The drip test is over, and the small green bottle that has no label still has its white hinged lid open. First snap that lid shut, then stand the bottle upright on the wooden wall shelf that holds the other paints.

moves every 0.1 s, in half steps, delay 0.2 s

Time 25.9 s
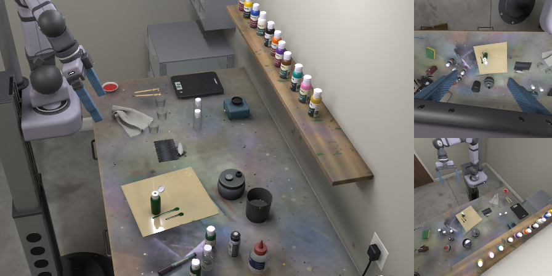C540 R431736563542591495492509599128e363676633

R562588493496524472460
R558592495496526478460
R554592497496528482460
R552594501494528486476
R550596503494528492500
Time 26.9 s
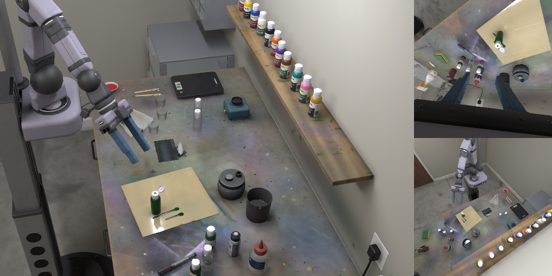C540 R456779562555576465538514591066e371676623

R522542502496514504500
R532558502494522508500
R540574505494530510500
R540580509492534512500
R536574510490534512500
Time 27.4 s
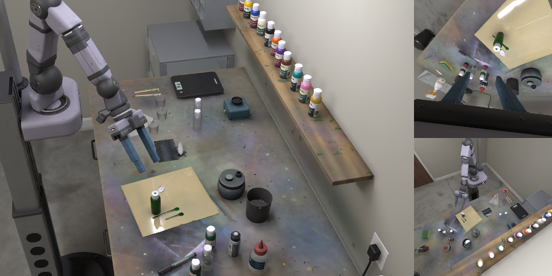C540 R463794563543577453554520582066e389679616

R528566510488530510500
R522556510490526508500
R516542508492518506500
R512526506494510504500
R506512502
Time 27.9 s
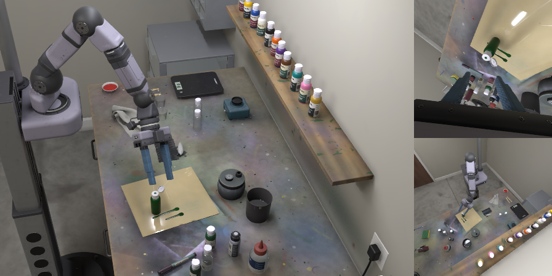C540 R470810566521575437570533563066e414693617

hold
hold
R492522498500502500500
R486546494
R484556490
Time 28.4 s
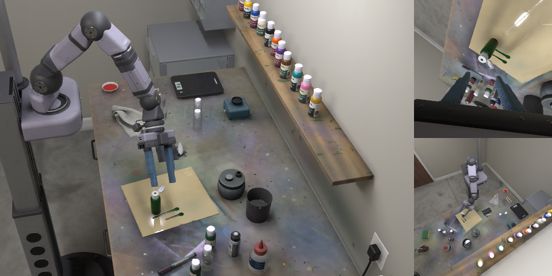C540 R470814566519574435572534561066e418695617

R484550488
R486534492
R492518496
hold
R498502500
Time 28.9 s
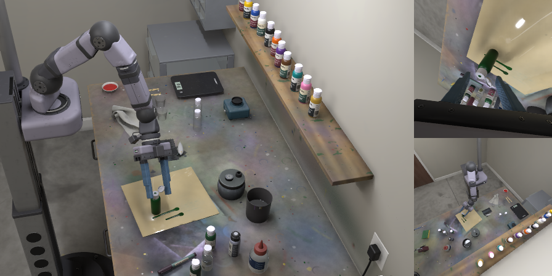C540 R467824563519574435572534561066e424702614

hold
R500500500500500500470
hold
hold
hold
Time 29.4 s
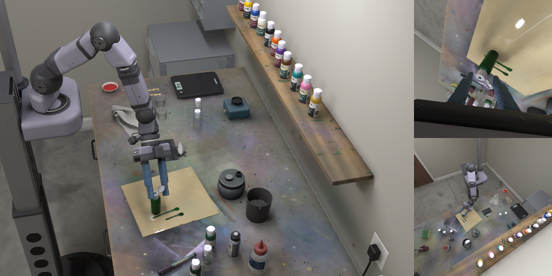C540 R467825563519574435572534560035e424702614

R500500500502500500516
hold
hold
hold
R500496498502500498500
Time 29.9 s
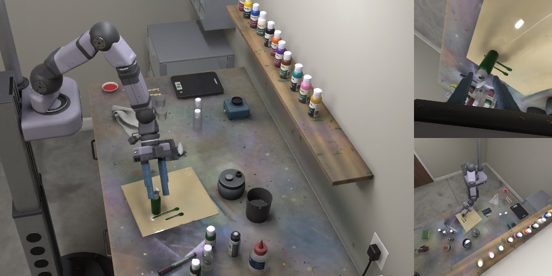C540 R467825563519574436572534561052e423702614

R498490498504500494500
R496480496510500488500
R494470496514500482500
R492470494514500478500
R492474494510500474500
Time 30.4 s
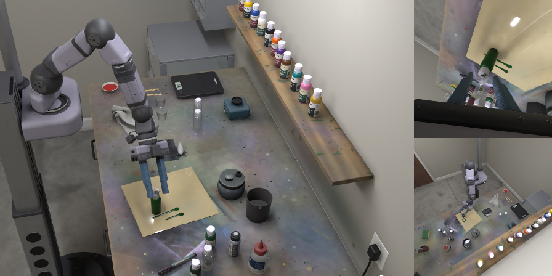C540 R466821563526576441574523563052e418696612

R494482496502500472500
R494486498498500474500
R496490500496500478500
R498492498496500482500
R500496500498500488500
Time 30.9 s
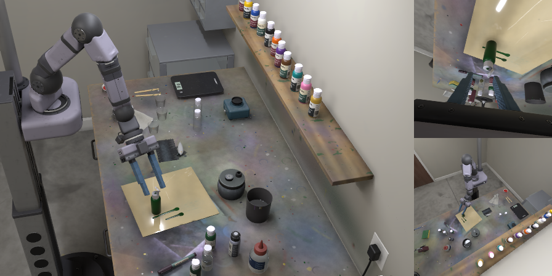C540 R464816562544570443577504564052e412693609

R500498500498500494500
hold
hold
hold
R492498492
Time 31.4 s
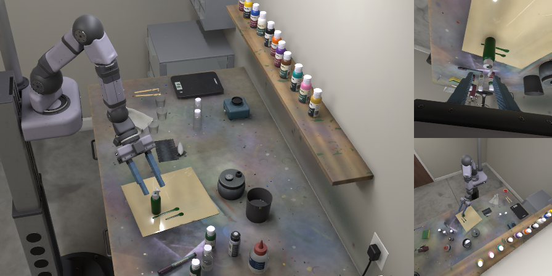C540 R464815562548567443577500564052e413693608

R486498486
R484504486
R484512488
R488520492
R494520494
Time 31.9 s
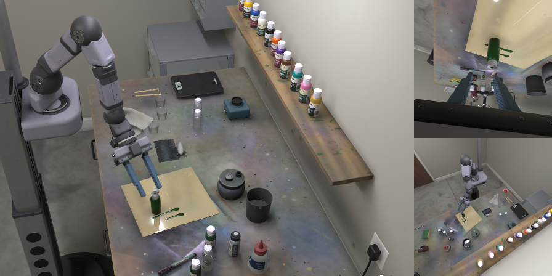C540 R461816559548567443577500564052e412694606

R498518496
R498514498
hold
R498510502
R500498504
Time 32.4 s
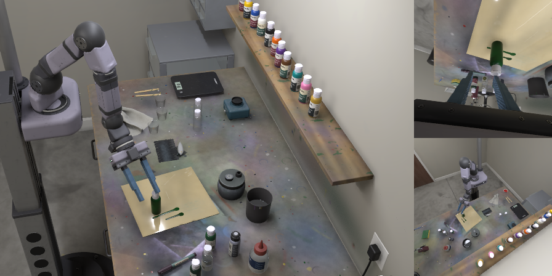C540 R461819558549566442577499564052e415697603

R504486508500498502500
R516486512492500496500
R524496520486500492500
R528504522486500490500
R522504518490500492500
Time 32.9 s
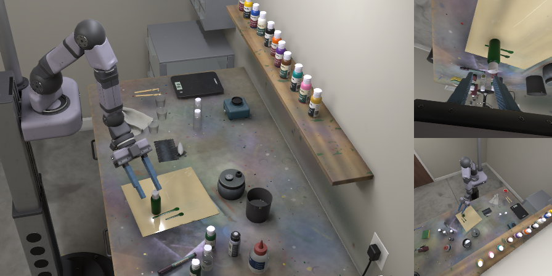C540 R463817561550562440577500564052e417697607

R510502508494500494500
R502500502
R502500500500500500500
hold
hold
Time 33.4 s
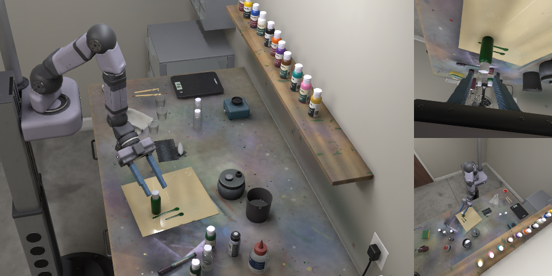C540 R466817563553556437577500564052e422701610

R498518500496500498500
R498536500492500494500
R502552500490500492500
R502558500488500490500
R500552500490500492500
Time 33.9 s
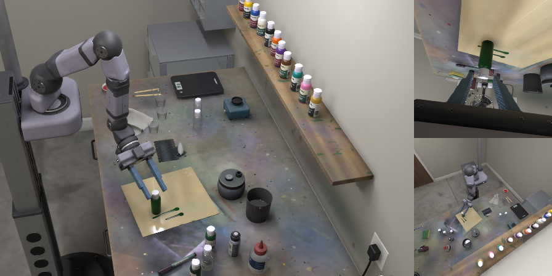C540 R467824563555552434577500564052e429711609

R500538500494500494500
R500528500
R500522500
R500514500
hold
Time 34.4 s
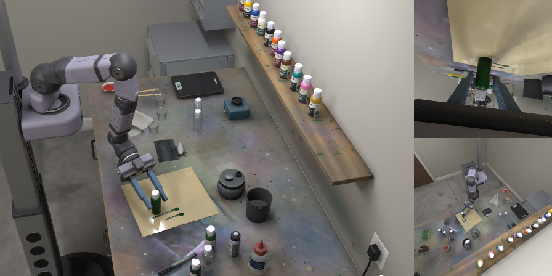C540 R467835563557546432577500564052e437727609

hold
R498498500500500500460
R500500500500500500460
R500500500500500500460
R500500500500500500490
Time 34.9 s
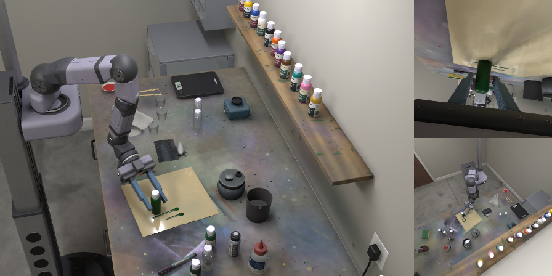C540 R466835563557546432577500564034e437727609

R500500500500500500490
R500500500500500500490
hold
hold
hold
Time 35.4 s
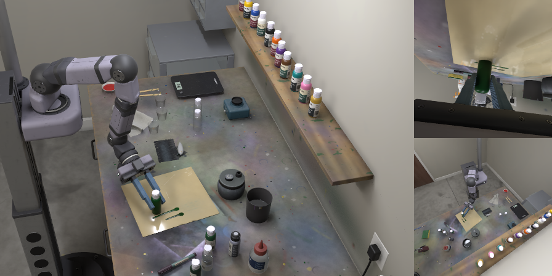C540 R466835563557546432577500564034e437727609

hold
R500482498
R502462498
R510444494500496500500
R518434488498492500500
R530432482498486500500
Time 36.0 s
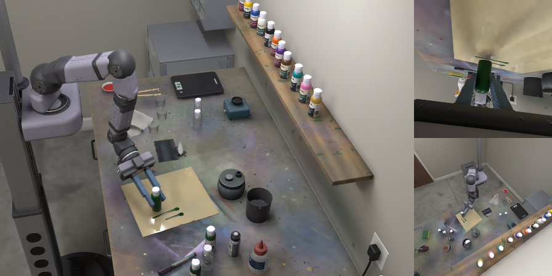C540 R467828563558546432576500565034e434719608

R536438478500480500500
R532452480500482500500
R524466486500486500500
R514482494
R504494498
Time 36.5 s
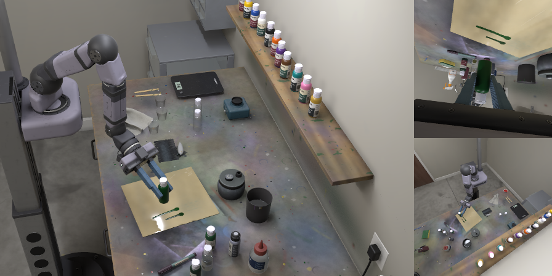C540 R475813558567545441566500575034e422705602

hold
hold
R510490512500496498500
R522478528500488498500
R535466546500482500500
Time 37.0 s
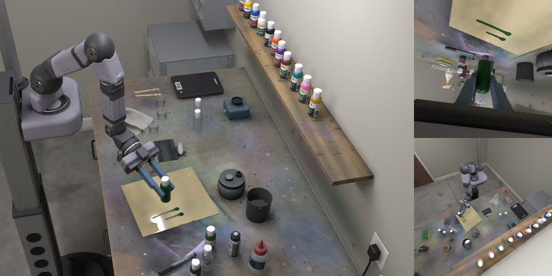C540 R477812559568545442565500576034e421704602

R547454563500476500500
R555446575500472500500
R557442583500468500500
R557440587500468500500
R555440587502468500500
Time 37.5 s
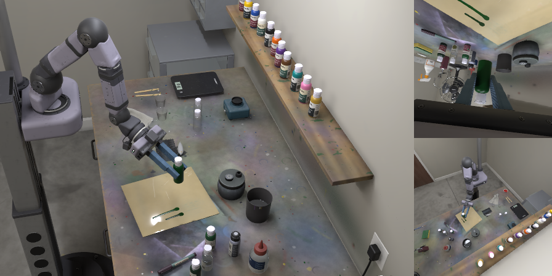C540 R489799576579545459546500589034e414693611

R553442589502470500500
R549442591500470500500
R547444593500470500500
R545444593500472500500
R543444595500476500500
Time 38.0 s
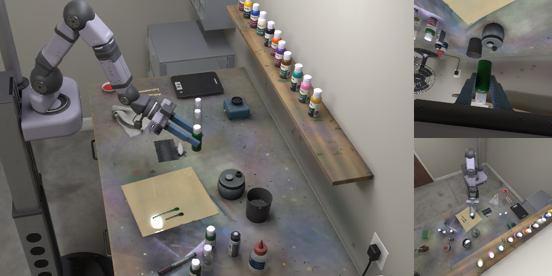C540 R503784601587545482520500598034e403685619

R541444595500478498500
R537446597500478498500
R535446598502478500500
R535448598502480500500
R533448598500480500500
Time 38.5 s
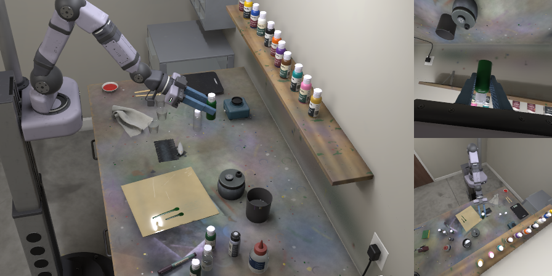C540 R513769627589545501499500600034e397682625

R531450600500480500500
R529450600500482500500
R527450600500482498500
R527450602500482498500
R531450600502484500500
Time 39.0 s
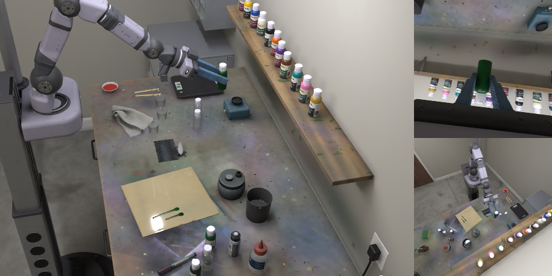C540 R522755654588545516482501598034e396682630

R535450598502484500500
R541452597500484500500
R549454593500486500500
R557462579502490498500
R559470563502494498500
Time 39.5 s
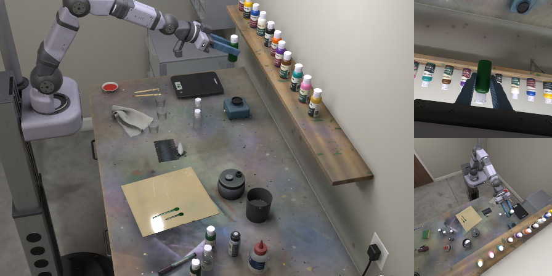C540 R532742679584546528468500595034e403686636

R549478541
R536486520
R518492506
R506496500
hold
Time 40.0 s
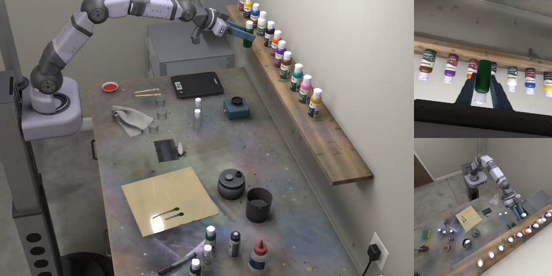C540 R544737690584545531466500594034e413693641

hold
R510508506500498500500
R520516514
R532524522
R538524529
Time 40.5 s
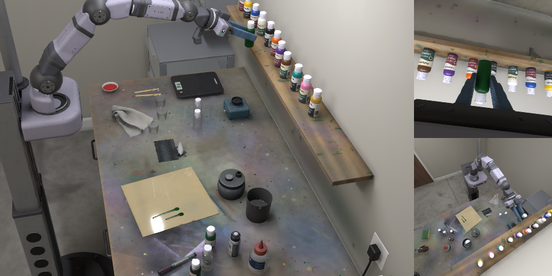C540 R546739691583545531465500594034e416696642

R540518525500498498500
R538512519
R528510510
R516510506
R506512502
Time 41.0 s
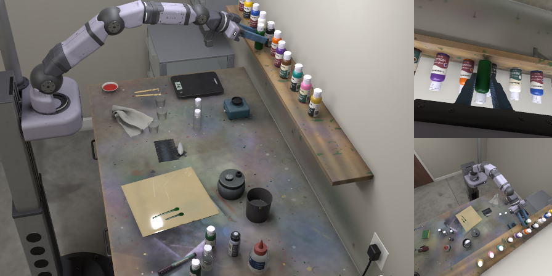C540 R555744696583545532464500593034e425707646

R500512500
R500508500
hold
hold
R500504500500500502514
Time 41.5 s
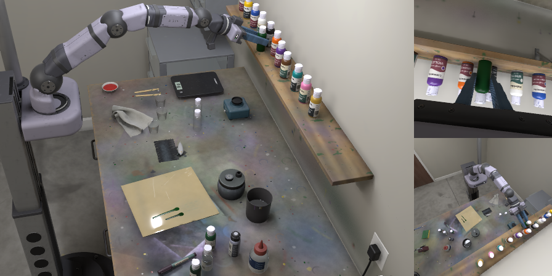C540 R556746697583545532464500593034e426708646

R500504500500500502511
hold
hold
R492498496
R478498492
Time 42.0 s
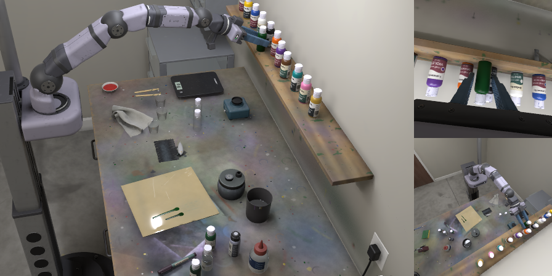C540 R556746697583546532464500593045e426709646

R464496486
R452494483
R442486479500500500535
R434478477
R434476475
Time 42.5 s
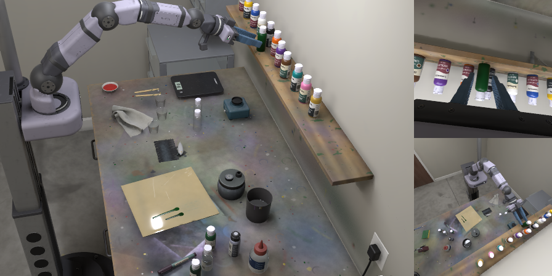C540 R546745693583545532464500593049e417697643

R440476477
R452482481
R466488488
R480494492
hold
